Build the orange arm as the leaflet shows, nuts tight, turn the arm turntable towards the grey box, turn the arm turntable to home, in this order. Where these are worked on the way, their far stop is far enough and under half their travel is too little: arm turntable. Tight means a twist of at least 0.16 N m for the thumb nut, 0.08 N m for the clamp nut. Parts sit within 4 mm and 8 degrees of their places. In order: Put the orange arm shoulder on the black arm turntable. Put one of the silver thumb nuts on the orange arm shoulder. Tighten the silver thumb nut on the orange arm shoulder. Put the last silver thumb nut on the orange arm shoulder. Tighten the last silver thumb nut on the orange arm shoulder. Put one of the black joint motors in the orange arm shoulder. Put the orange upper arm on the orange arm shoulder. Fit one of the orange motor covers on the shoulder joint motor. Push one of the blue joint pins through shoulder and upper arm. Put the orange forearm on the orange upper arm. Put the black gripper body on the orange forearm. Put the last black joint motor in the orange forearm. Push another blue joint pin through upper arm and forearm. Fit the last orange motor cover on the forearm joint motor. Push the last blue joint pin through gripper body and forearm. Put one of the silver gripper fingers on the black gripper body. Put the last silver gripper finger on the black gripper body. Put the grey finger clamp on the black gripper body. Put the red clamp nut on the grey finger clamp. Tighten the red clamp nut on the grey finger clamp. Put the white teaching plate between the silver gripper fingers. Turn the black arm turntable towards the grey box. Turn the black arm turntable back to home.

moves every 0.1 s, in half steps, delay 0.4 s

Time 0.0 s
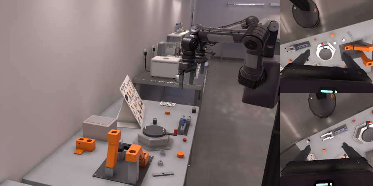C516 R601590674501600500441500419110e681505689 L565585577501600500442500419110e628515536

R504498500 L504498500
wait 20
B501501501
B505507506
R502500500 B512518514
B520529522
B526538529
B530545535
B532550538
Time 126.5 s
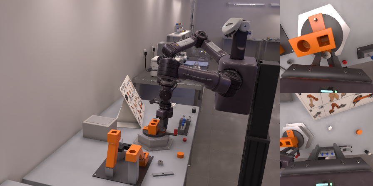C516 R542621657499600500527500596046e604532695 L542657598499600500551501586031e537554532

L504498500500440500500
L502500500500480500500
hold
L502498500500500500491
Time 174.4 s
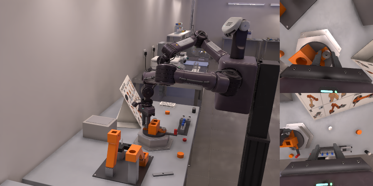C516 R541620657499600500527500596046e603531695 L516656605500600500447500585031e535560538

L502500500500586502496
L502500500500602502500e503476514
L502500498500606500500
L502500498500606500500
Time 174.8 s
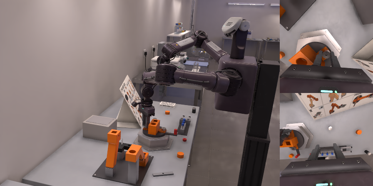C516 R542620657499600500527500596046e603531695 L516656605500600500454500589026e535560538

L504498498500606502500
L502500498500606502500
L502500498498598500514e505476518
L502498498498560500506
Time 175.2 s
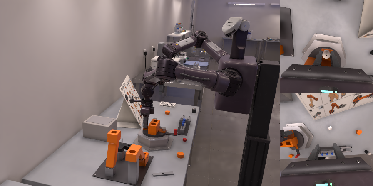C516 R542621657499600500527500596046e603531695 L516656605500600500530500595025e536556540

L502498498500520500500
hold
hold
hold
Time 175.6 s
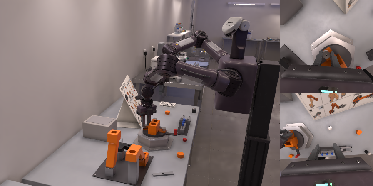C516 R542620657499600500527500596046e603531695 L516656605499600500587500549025e537551542

hold
hold
L502500500500454500500
L502500500500410500500
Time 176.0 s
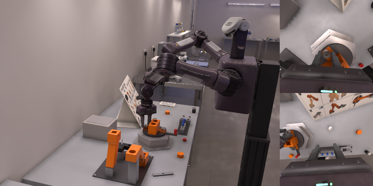C516 R541621657499600500527500596046e603531695 L516656605500600501589500546031e537550542

L502500498500396500500
L502498498500394500500e496522496
L502498498500394500500e496520498
L502498500500394500500e496524498
L502500500500394500500e496524498
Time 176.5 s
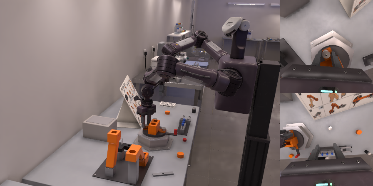C516 R542620657499600500527500596046e603531695 L516656605500600500568500573031e536553541

L502500500500402500500
L502498500500440500500
L502500498500480500500
L502498500
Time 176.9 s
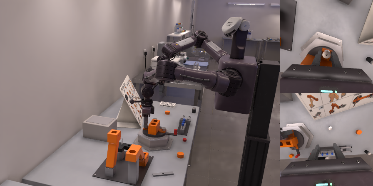C516 R542620657499600500527500596046e603532695 L516656605500600500493500600031e535557539

L504498500500500500489
hold
hold
L502498498
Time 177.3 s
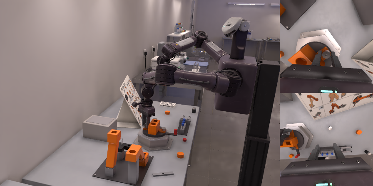C516 R541620657499600500527500596046e603532695 L516656605500600500448500585031e535561538

hold
hold
L502498498500500500493
L502498498500500500504
hold
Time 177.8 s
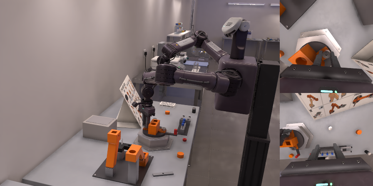C516 R542621657499600500527500596046e603532695 L516656605500600500448500585026e535561538

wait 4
L502498498500530502500
L502498498500560502500
L502498500498570500500
L502498500498570500500e501482514
L502498500500570500500e501482512
L502498498500572500500e501484512
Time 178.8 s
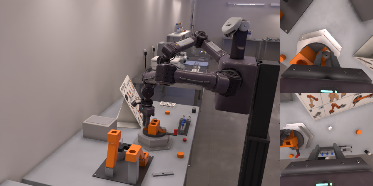C516 R541620657499600500527500596046e603532695 L516656605499600500462499593025e535560538

L502498498500572500500
L502498500500570502500
L502498500500570502500
L502498500500570500500
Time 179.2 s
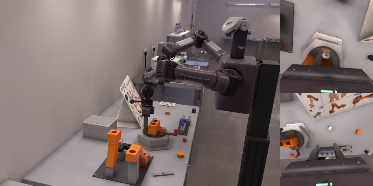C516 R541620657499600500527500596046e603531695 L516656605500600500516500599025e535557539

L502498500500570500500
L502498498500566500500
L502498498500540500500e505486512
Le503492510
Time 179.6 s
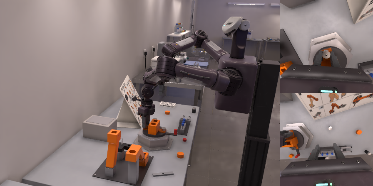C516 R541621657499600500527500596046e603531695 L516656605499600501565500576025e536553540

hold
hold
L502498500500500502514
L502498500500500502506
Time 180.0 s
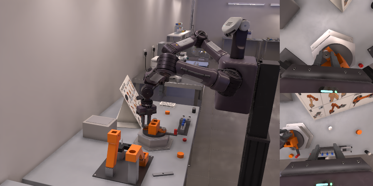C516 R542621657499600500527500596046e603531695 L516656605500600501589500546025e537550542

hold
hold
L502498498500492500500
L504498498500454500500
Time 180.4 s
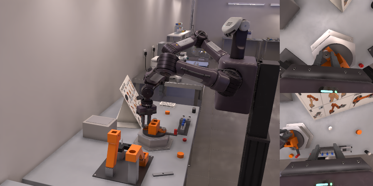C516 R541620657499600500527500596046e603531695 L516656605499600501589500546025e537550542

L504498500500414500500
L502498500500398500500
L502500498500394500500
L502500498500394500500e496522498
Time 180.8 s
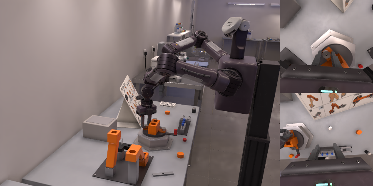C516 R541621657499600500527500596046e603531695 L516656605499600501585500553031e537550542

L502498498500394500500
L502498500500396500500
L502500500500402500500
L502498500500440500500
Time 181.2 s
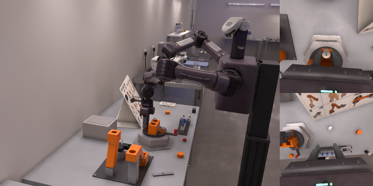C516 R541621657499600500527500596046e603531695 L516656605499600500523500597031e536556539

L502498500500480500500
hold
L502498498500500500489
L502498498
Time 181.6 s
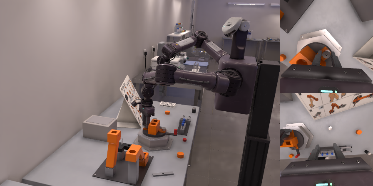C516 R542620657499600500527500596046e603532695 L516656605499600500451500587031e535561538

hold
hold
hold
hold
hold
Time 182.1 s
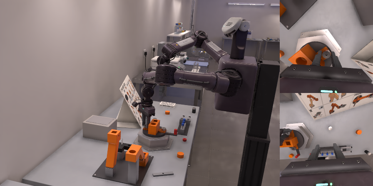C516 R542620657499600500527500596046e603532695 L516656605499600500447500585031e535561538

L502498500500500500493
L502498500500500500504
hold
hold
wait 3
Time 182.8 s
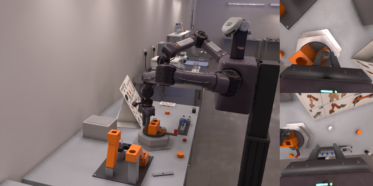C516 R541620657499600500527500596046e603532695 L516656605500600500447500585026e535561538

hold
L502500500500530500500
L502500500500562500500e501484508
L502498500500570500500e501480508
L502498500500570500500e501486508
L502498498500570500500e501486508
L502498498500570500500e501486508
L502498498500570500500e501486510
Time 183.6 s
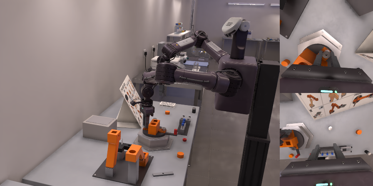C516 R542620657499600500527500596046e603532695 L516656605500600500475500597025e535559539

L502498498500570502500e503486510
L502498498500570502500e503486510
L502498498500570500500e503486512
L502498498500570500500
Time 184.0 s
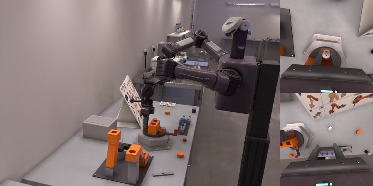C516 R541620657499600500527500596046e603531695 L516656605500600500529500596025e536556540

L502498498500566500500
L502498498500540500500
hold
L502498498500502500500
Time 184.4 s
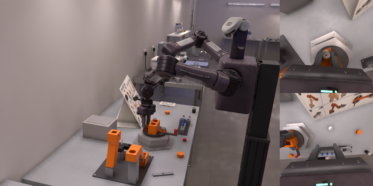C516 R542621657499600500527500596046e603531695 L516656605499600500575500567025e536552541

hold
hold
L502498498500500500515
L502498498500500500506
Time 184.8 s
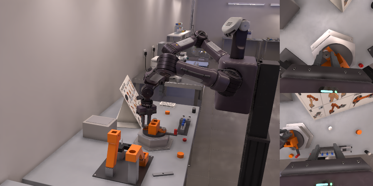C516 R541621657499600500527500596046e603531695 L516656605499600501589500546025e537550542

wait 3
L504498500500500500500
L504498500500492500500
L502498502500454500500
L502500500500414500500
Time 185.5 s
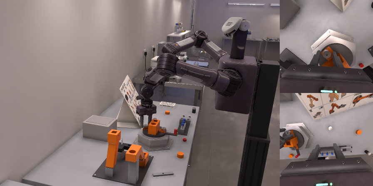C516 R541620657499600500527500596046e603531695 L516656605499600501589500546033e537550542

L502500498500398500500
L502498498500396500500e496522498
L502498500500394500500e496520500
L502500500500394500500e496522498
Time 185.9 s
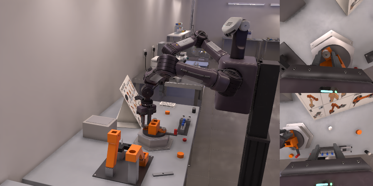C516 R542620657499600500527500596046e603531695 L516656605499600500575500567031e537551541

L502500498500394500500
L502500498500402500500
L502498500500440500500
L502498500500480500500
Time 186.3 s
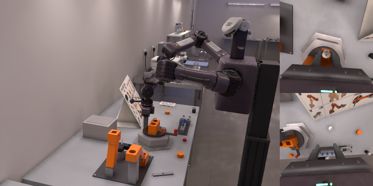C516 R541620657499600500527500596046e603531695 L516656605500600500503500600031e536556539

hold
L502498498500500500489
hold
hold
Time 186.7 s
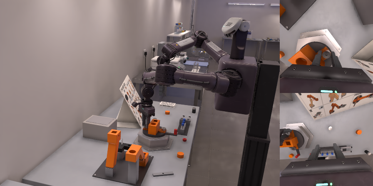C516 R541620657499600500527500596046e604532695 L516656605500600500448500585031e535561538

hold
hold
hold
L504500500500502500493
L504500500500502500504
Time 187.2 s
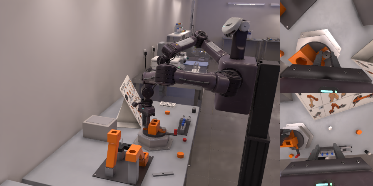C516 R541620657499600500527500596046e603532695 L516656605500600500447500585026e535561538

hold
hold
hold
hold
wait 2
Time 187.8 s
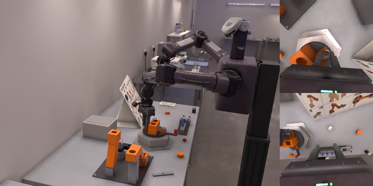C516 R541620657499600500527500596046e603532695 L516656605500600500448500586025e535561538

L502500498500530500500
L502500498500560500500
L502500498500568502500
L502500500500570502500e501482514
L502500500500570500500
L502500500500570500500
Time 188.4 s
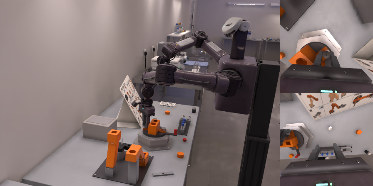C516 R541620657499600500527500596046e603532695 L516656605500600500457500590025e535560538

L502500500500572502500
L502498500500572500500
L502498500500570500500
L502498500500570502500
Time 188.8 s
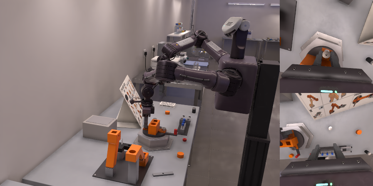C516 R542620657499600500527500596046e603531695 L516656605500600500509500600025e535557539

L502498498500570502500e505480514
L502498498500564500500
L502498498500540500500
hold
